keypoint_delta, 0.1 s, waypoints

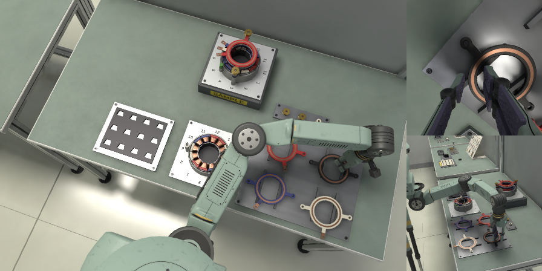R 486 1157 285, 0 100 0, -90 0 -44, 29. Base. Camera 1193, 0 95 31, 100 0 0

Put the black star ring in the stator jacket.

R500501500483499491518499509 B500500500
